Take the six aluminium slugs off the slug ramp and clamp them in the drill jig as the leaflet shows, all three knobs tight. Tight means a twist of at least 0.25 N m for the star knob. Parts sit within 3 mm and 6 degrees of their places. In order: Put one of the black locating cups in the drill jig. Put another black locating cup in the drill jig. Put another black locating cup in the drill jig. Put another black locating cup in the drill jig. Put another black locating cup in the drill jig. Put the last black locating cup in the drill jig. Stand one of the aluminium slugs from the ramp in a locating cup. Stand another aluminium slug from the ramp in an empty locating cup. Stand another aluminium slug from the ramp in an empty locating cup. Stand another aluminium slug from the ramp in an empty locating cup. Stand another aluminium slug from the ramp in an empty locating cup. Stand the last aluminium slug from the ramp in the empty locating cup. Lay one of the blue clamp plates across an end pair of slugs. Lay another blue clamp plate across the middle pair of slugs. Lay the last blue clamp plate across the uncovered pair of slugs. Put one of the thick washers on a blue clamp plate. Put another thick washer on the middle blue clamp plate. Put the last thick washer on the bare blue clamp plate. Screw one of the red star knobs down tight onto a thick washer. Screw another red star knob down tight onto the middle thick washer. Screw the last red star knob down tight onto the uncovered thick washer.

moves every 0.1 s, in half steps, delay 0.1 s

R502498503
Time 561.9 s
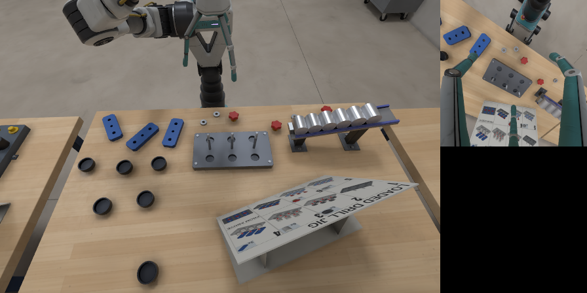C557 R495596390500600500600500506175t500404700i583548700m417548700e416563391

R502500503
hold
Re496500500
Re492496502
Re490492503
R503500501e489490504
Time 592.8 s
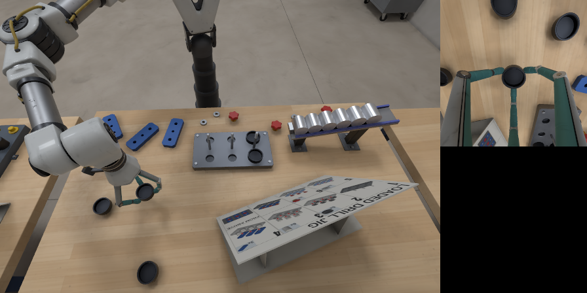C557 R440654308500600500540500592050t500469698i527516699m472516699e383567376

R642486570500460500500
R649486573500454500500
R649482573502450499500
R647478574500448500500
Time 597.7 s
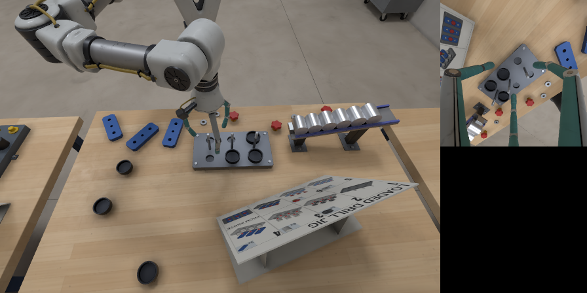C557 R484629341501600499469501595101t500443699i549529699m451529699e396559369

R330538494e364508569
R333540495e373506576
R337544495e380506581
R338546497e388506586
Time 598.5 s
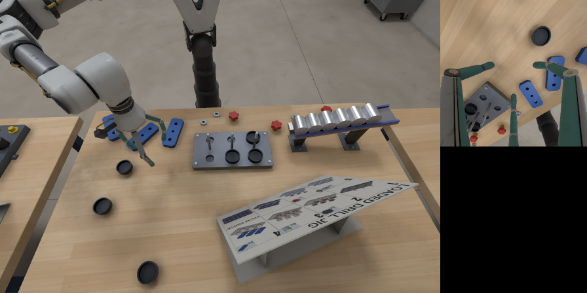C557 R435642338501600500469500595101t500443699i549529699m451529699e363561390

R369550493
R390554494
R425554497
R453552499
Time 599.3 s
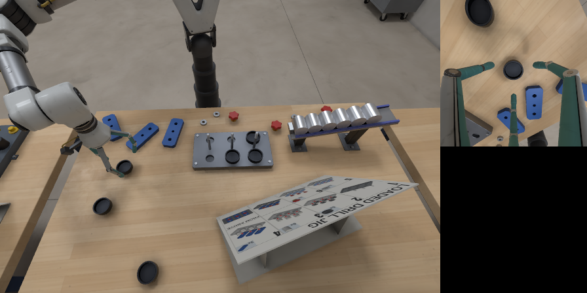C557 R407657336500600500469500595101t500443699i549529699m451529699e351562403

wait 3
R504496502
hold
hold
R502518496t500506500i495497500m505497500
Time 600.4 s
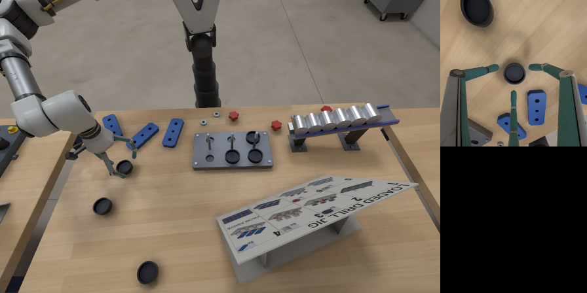C557 R407663335500600500469500595072t500459699i537522699m463522699e353564401

R503516501498502501500t500511500i490494500m510494500
Rt500503500i495497500m505497500
R501498502500500500500t500510498i485491497m514492497
Rt500519495i474485492m525485492
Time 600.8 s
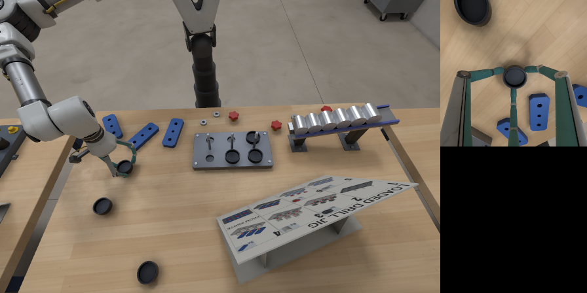C557 R407666335500600500470500595052t500469699i530516699m471516699e354565400

R501494502t500521494i470483490m529484490
R499480503t500512497i480490494m520490494
R498462504t500510498i482490495m518491495
R499438505
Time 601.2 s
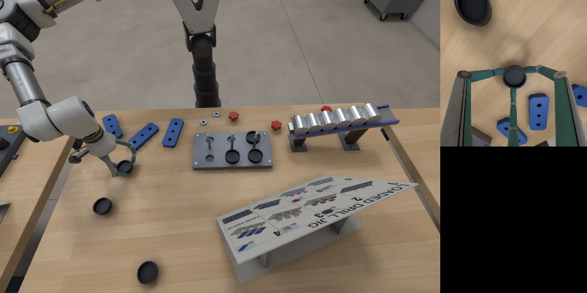C557 R407664334500600500469500595050t500471698i529516699m472515699e353565401

R498426508i481490495
R501436509
hold
hold
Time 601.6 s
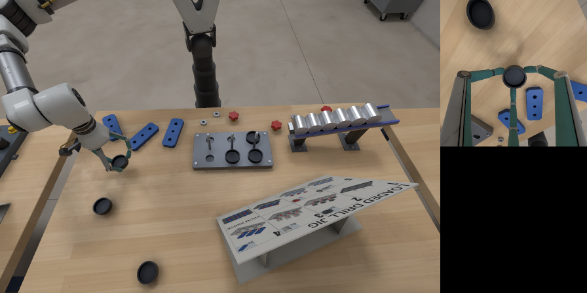C557 R406655335500600500469500595050t500470698i529516699m472515699e351562403

hold
hold
R531490526500498500500
R563486553500496500500
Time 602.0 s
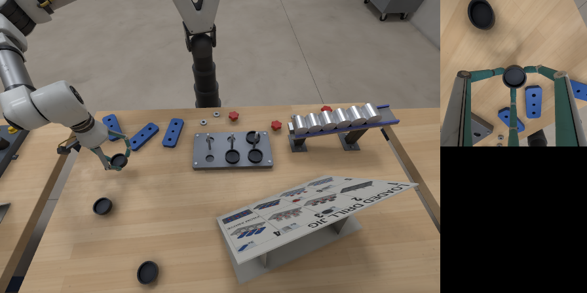C557 R406655335500600500469500595050t500470698i529516699m472515699e351562403

R599480586500494500500i481492495m519492495
R616478608500492500500e505496493
R629476619500490500500
R637474621500488500500
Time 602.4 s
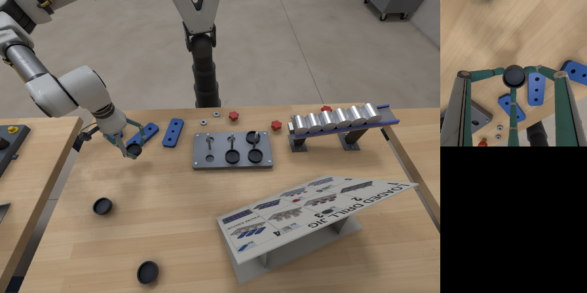C557 R423652350500600500465500594050t500471698i529516699m472516699e352562401

R643472616500488500500
R648470608500486500500
R656466597502486499500e577510418
R661464587502486499500
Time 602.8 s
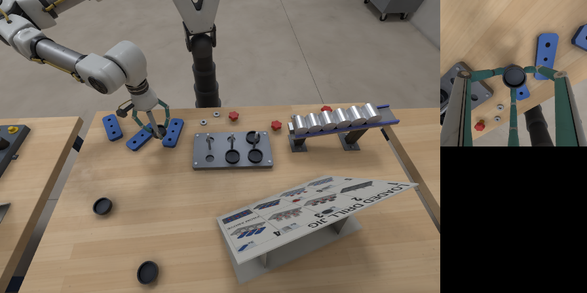C557 R445648367500600499459501591050t500471698i529516699m472516699e361564391

R664460567502486499500
R663458546500486500500
R664454516500486500500
R667452489500486500500
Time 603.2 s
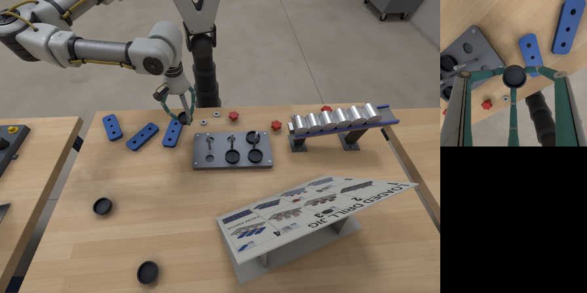C557 R470642376500600499452500588050t500471698i529516699m472516699e382565376

R669458460502488499500
R661470443502490499500e649492446
R641496444499492498500e629498463
R615518452499494498500
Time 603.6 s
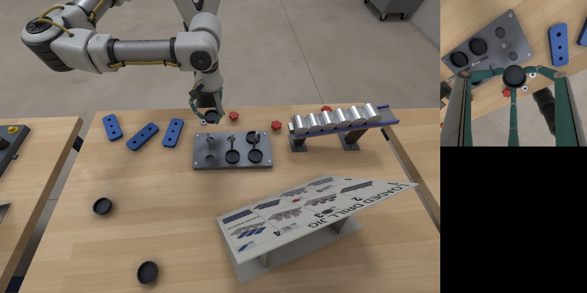C557 R495638369500600501447499585050t500470698i529516699m472516699e407565366

R584540465
R558556476
R536566486
R519572493
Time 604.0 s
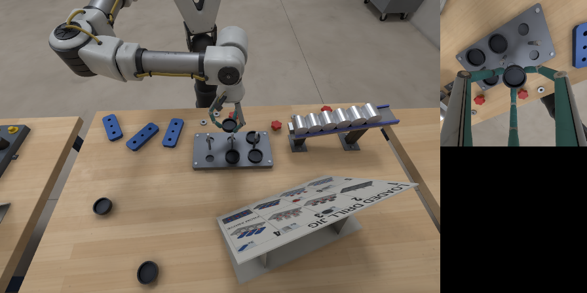C557 R507645364500600501446499584050t500470698i529516699m472516699e418568364

R508568498
R502558499
R501538502
hold
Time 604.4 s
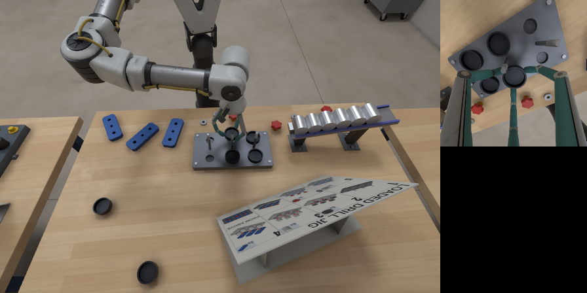C557 R508655363500600500445500584050t500470698i529516699m472516699e419573365

Ri480492495m519493495
hold
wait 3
R500504504
R500512504
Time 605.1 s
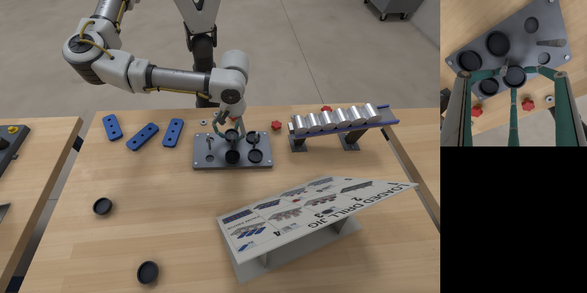C557 R508656363501600500445500584050t500471698i529517699m472516699e419574365

R501518506
R501520506
R503518505
R503516505
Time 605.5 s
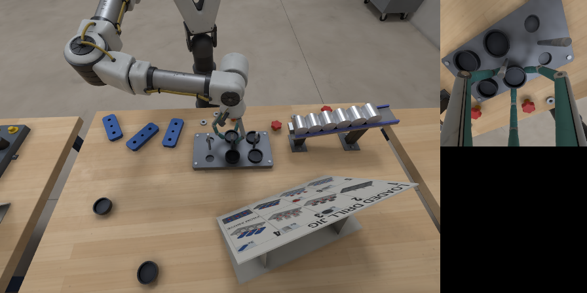C557 R508660364501600500446500584050t500471698i529517699m472516699e420576366

R503512505
R505512504
hold
hold
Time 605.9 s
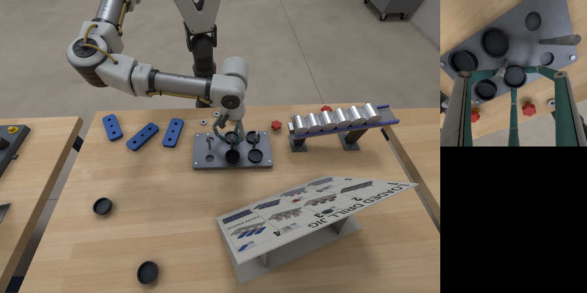C557 R508662364500600500446500584051t500471698i529517699m472517699e420577366

hold
R502500503t500506499i485494497m514494497
R501500502500502500500t500502499i495498499m505498499
R501498502t500499500i501500500m499500500
R499494503500500500500t500499500i501501500m499501500
R489480502t500498500i501501500m499501500
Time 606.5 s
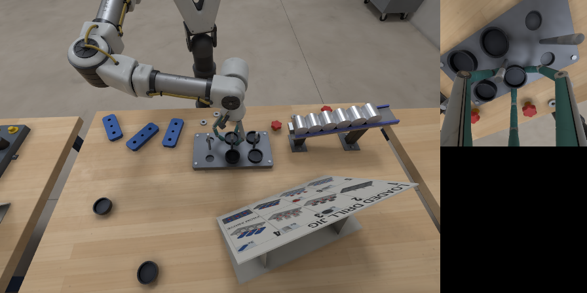C557 R508662364500600500446500584054t500470698i531518699m471518699e420577366

R476466498t500498500i501501500m498501500
R458460495t500493500i504503500m495503500
R437464488t500486501i509505500m490505500
R408472477t500482501i513507500m485508500
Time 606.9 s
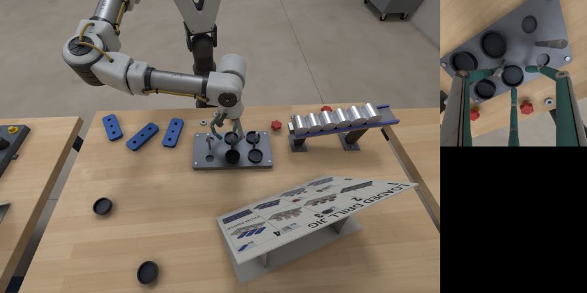C557 R504658363501600500446500584064t500463698i534520699m466520699e415574366

R373478460t500480500i515508500m485508500
R336482445498504504500t500487499i509505500
R334486453t500495500m497502500
R336486449t500502500e367472554
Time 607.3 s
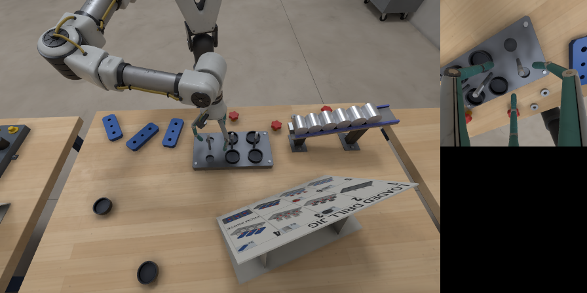C557 R485655357501600500445500584104t500438699i549528699m450529699e394571371

R339486441e375468559
R341490433t500502500
R343492425
R347490415
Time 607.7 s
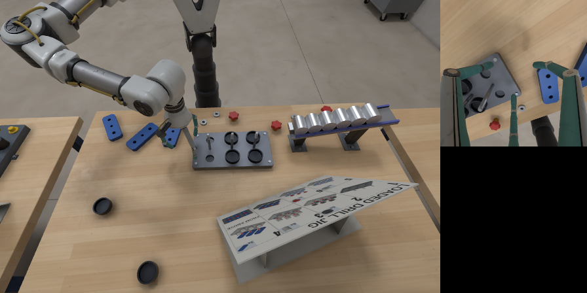C557 R460653347501600500445501584102t500442699i549528699m450529699e376567380

R351486406
R354486400
R357488398
R361488391
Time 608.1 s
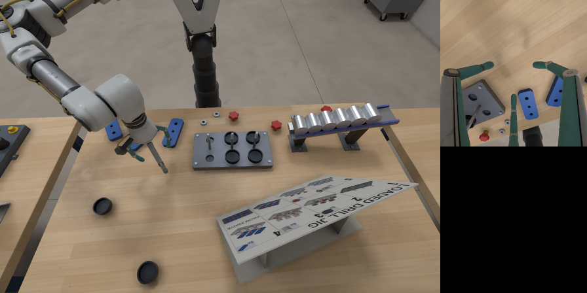C557 R437652332501600500445500584102t500442699i549528699m450529699e367565386

R366490384
R365494379
R367500383e521498481
R380506396
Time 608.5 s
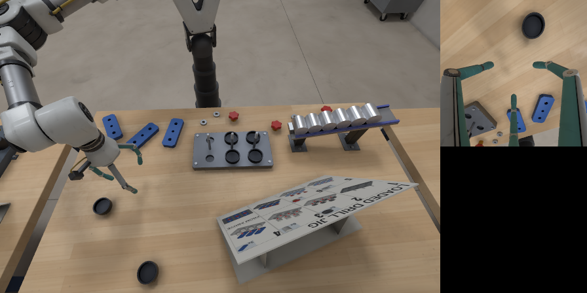C557 R416651313501600501445500584102t500442699i549528699m450529699e367564386

R400508415
R429520442
R456530468
R479526487
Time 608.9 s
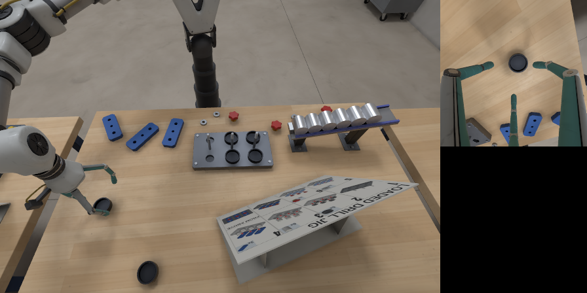C557 R400654300501600501445500584102t500442699i549528699m450529699e371565383

hold
hold
R502500503
R502498503
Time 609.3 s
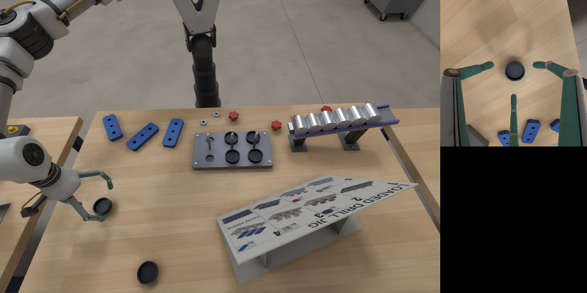C557 R398656298500600500445500584102t500442699i549528699m450529699e372566382

hold
R502500503t500504500i497499500m503498500
R499520505t500509500i492496500m507495500
R495542507t500513500i489494500m510493500
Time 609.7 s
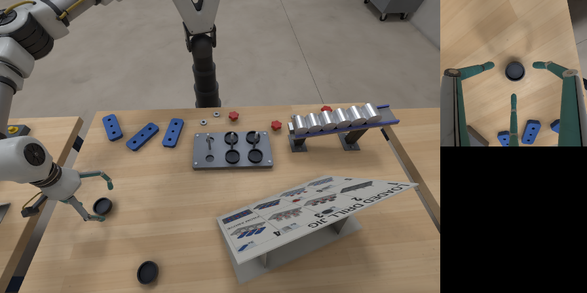C557 R398657298500600500445500584094t500447699i546527699m454527699e372566383

R495552507t500513500i490494500m511494500
R496548505t500512500i490494500m511494500
R500530504500502500500t500512500i490494500m510494500
Rt500500501i499499500m501499500
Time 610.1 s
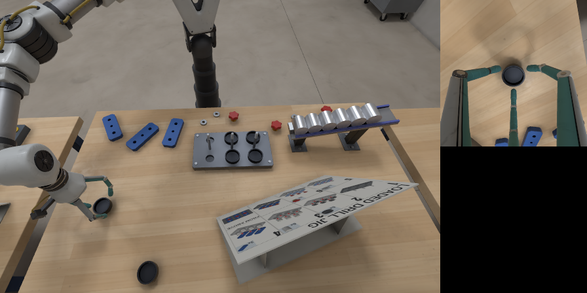C557 R397665299500600500445500584060t500464699i532519699m468519699e373570382

Rt500508499i490494498m510494498
R502498503t500519496i477487494m523487494
R502496503500498500500t500529491i466480488m534480488
R502494503t500526493i469481489m530483490
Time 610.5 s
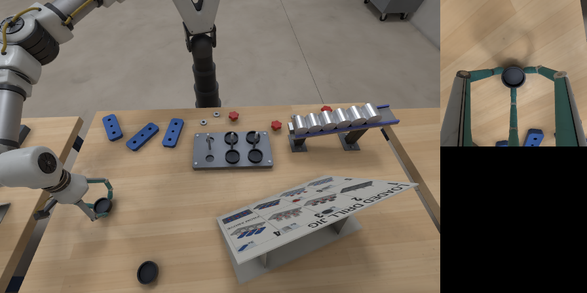C557 R397666299500600500446500584050t500469698i527516698m473515698e373570382

R503480505t500522494i472483491m527484491
R505462504t500520495i474483492m526485492
R504438502t500518495i475484492m524486492
R504424502t500518496i476484492m523486493
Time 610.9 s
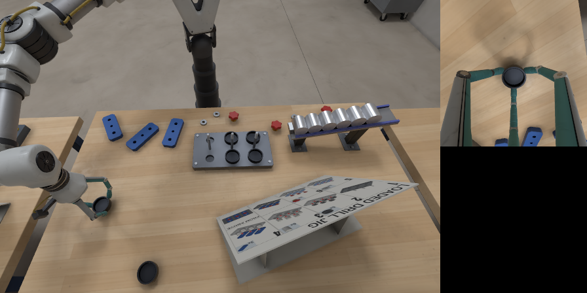C557 R398662299500600500445500584050t500469698i528517699m473516698e372569383

R502436503t500517496i477485493
Ri476484492m522487493
hold
Ri477485493
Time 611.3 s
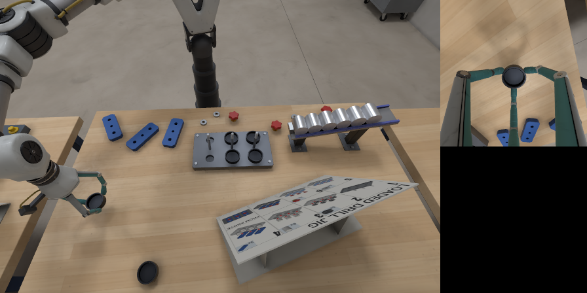C557 R398655299500600500445500584050t500469698i528517699m473516698e371566383

hold
hold
R532484519
R563474537498502501500
R603464558
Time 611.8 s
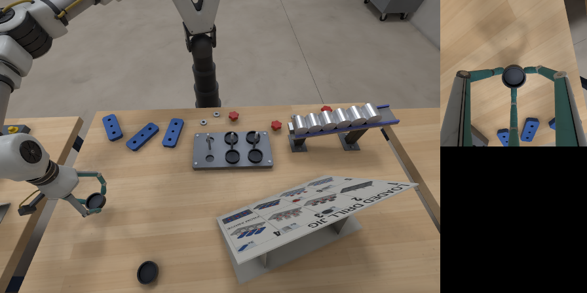C557 R399654300500600500445500584050t500469698i528517699m473516698e370565384

R629460571500504500500
R644460576500504500500t500516497m521487494
R650460575502506499500
R650458575e526488478
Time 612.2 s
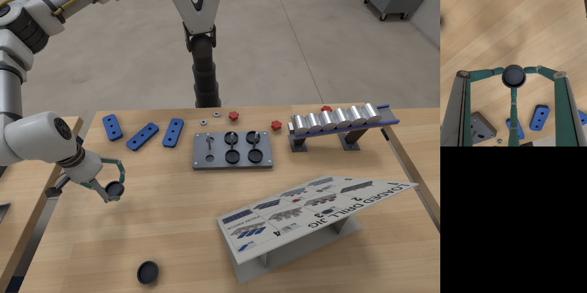C557 R418649310500600499447501585050t500469699i528516699m473516698e370563384

R648456576502506499500
R648460576t500516496i478486493m520489494
R649468578500506500500
R653474576i479487493
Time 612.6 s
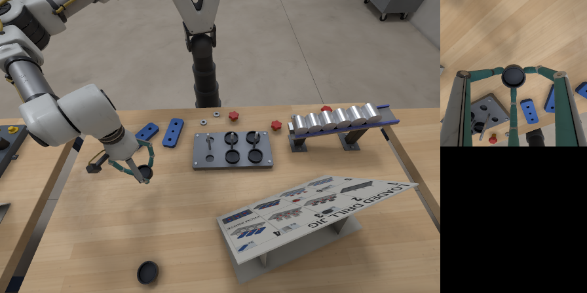C557 R441643322500600500449500586050t500468699i528516699m473515698e376562379

R657480575500506500500
R659488574
R658496573502504499500e591506454
R641508564
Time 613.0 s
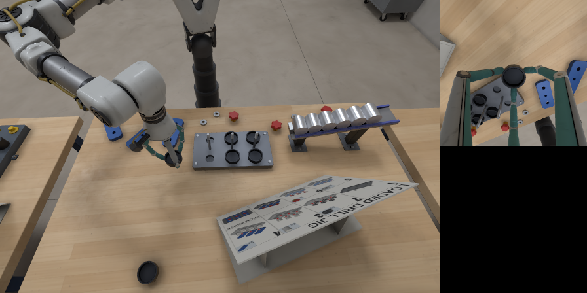C557 R465641333500600499452500588050t500468699i528516699m473516698e388563372

R620518555
R590530540
R563538528i478486493
R540548516
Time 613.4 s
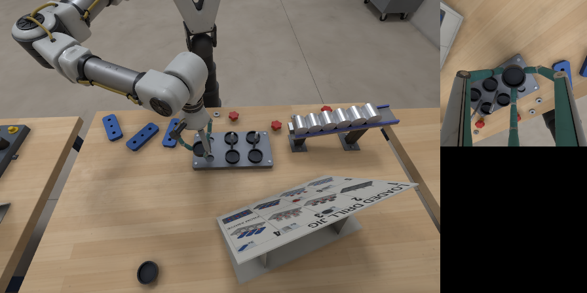C557 R483645341500600500452500588050t500468699i528516699m473516698e400565368

R523554512
R512556509
R504550507
R501534506
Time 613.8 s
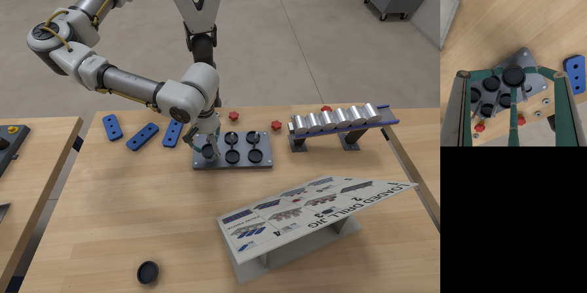C557 R487653343500600500452500588050t500468699i528516699m473516698e403569368

hold
hold
hold
hold
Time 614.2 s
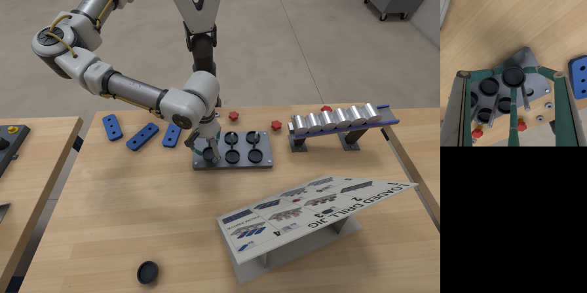C557 R487657343500600500452500588050t500468699i528516699m473516698e403571368

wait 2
R501504502
R498512501
R498516501
R500516500
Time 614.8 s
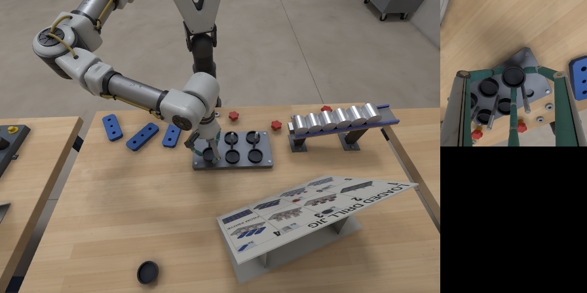C557 R487659343500600500452500588050t500468699i528516699m473516698e403572368

R502516499
R503514501
R501512502498502501500
R501512502
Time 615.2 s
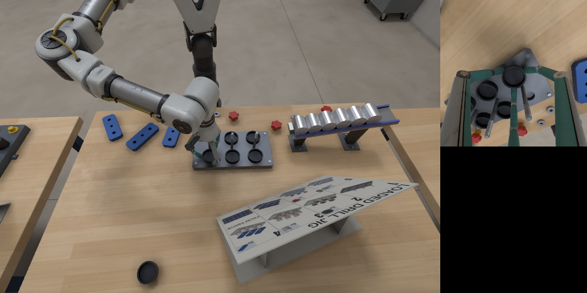C557 R487661343500600500452500588050t500469698i528517699m474516698e403573368

Ri477484492m520487494
R501502502500500500500
hold
hold
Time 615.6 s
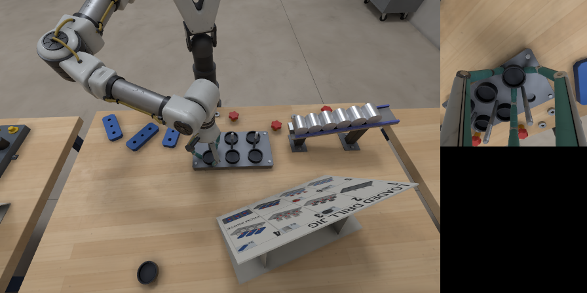C557 R487662343500600500453500588050t500469698i528516699m474516698e403573368

hold
R501500502t500508499i488492497m511494498
R501500502500502500500t500499500i500500501m500500501
Ri501500500m499500500
R501494502500500500500t500499500i501500500m499500500
R499474503t500498500i502501500m499501500
R499448503t500497500i502501500m498501500
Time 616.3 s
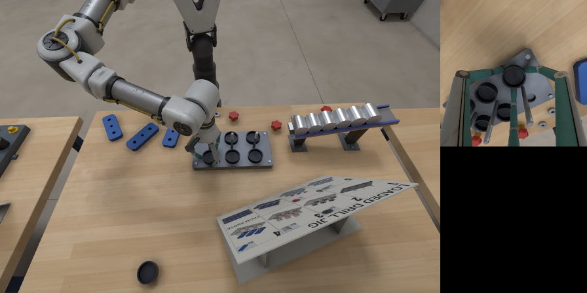C557 R487662343500600500453500588055t500467699i530517699m471517699e403573368

R499418503t500491500i507504500m492504500
R499396503
R500380504
R501370506t500498501
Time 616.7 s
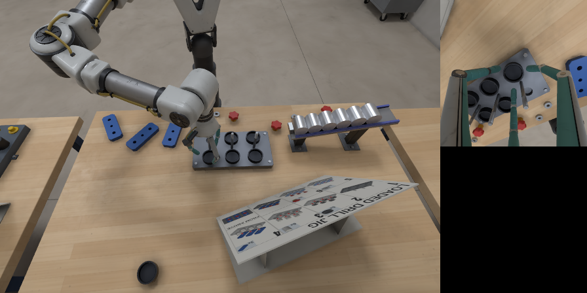C557 R486651343500600500453500588071t500458699i536521699m464521699e401567368

R503368505
R506374503m499500500
R505408501e504456495
R505446501e499470498
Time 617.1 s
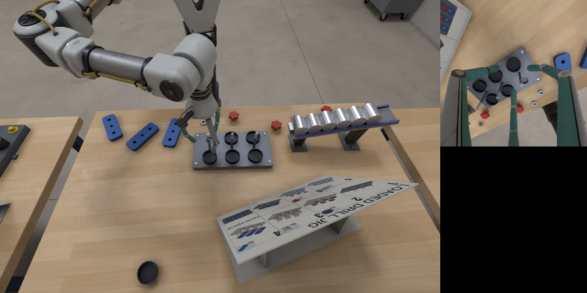C557 R487631343501600500453500588073t500456700i537521699m463521699e401559367

hold
Ri501500501
hold
hold
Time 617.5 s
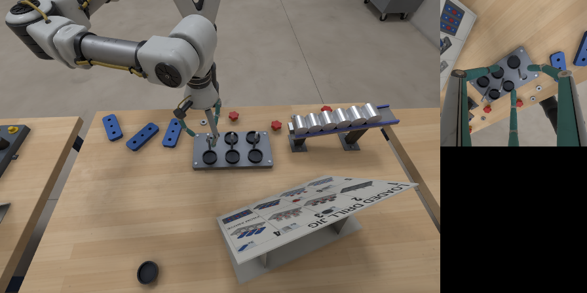C557 R487627343500600500453500588074t500456700i538522700m463521699e401557367

B500500501
B502501508
B506502521
B511503537
B515504551
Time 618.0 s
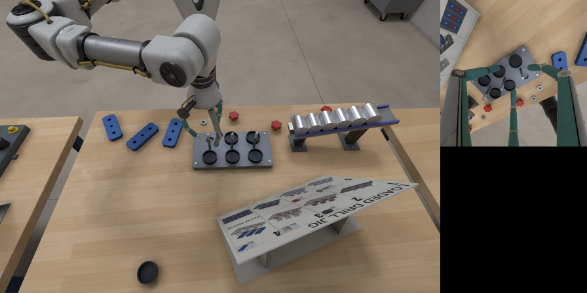C557 R492626342501600500450500586074t500456700i538522700m463521699e409557361

B518506562
B520507570
B521507575
B521507576
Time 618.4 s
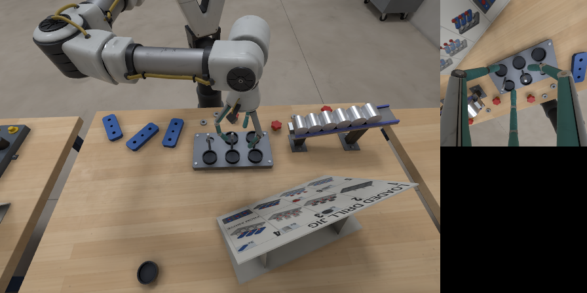C557 R521627341500600500435500576074t500456700i538521700m463521699e438556344

B521507573
B519506566
B516505556
B512504544
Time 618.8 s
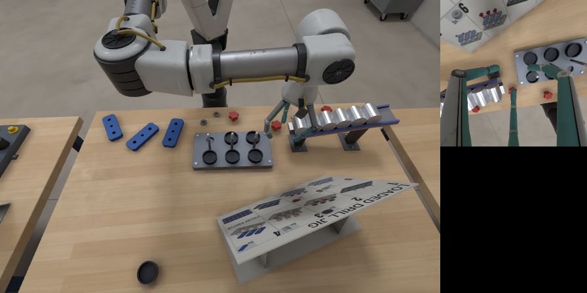C557 R553627346500600500421500561074t500456700i538521700m463521699e468556332

B508502529
hold
hold
hold
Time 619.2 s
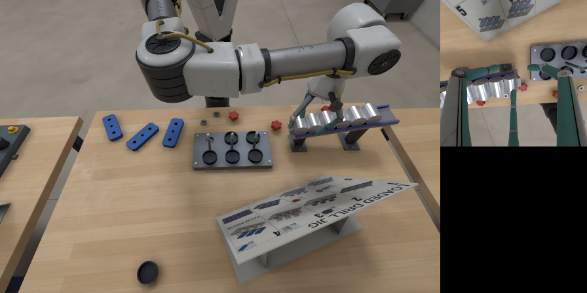C557 R564627349500600500417500556074t500456700i538521700m463521699e476556330

hold
hold
hold
hold
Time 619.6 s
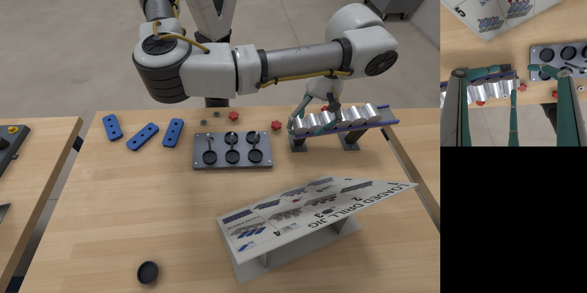C557 R563627349500600500417500556074t500456700i538521700m463521699e476557330

hold
hold
Rt500481500i488494500m510495501
Ri491495502m507496503
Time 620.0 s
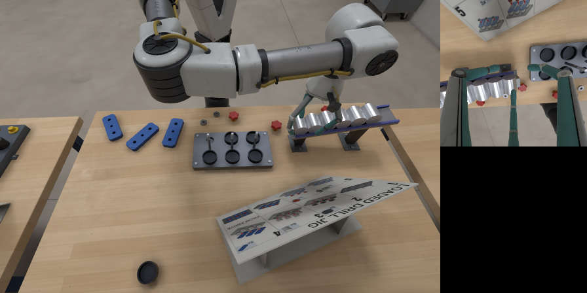C557 R563627349500600500417500556074t500450700i535520700m465520699e476557330

Rt500481499i491495501m507496502
Rt500486500i491494501m509495501
Rt500489500i489494500m511494500
Rt500493500i489494499m511494499
